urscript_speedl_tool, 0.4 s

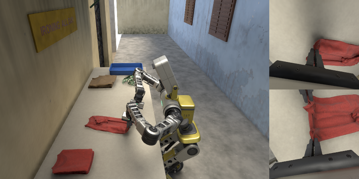R -8 853 1225, -22 95 -22, -97 -18 18, 4. L -47 856 1090, -11 96 25, -97 -16 19, 4. Base. Camera 923, 0 45 89, 100 1 0

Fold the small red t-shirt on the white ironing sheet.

speedl(in_tool([0.022, 0.117, -0.087, -0.02, 0.00, -0.01]), a=5) # right
rq_move(241) # right
speedl(in_tool([-0.016, 0.104, -0.081, -0.03, 0.00, 0.01]), a=5) # left
rq_move(255) # left
set_base([0.000, 0.000, 0.000])
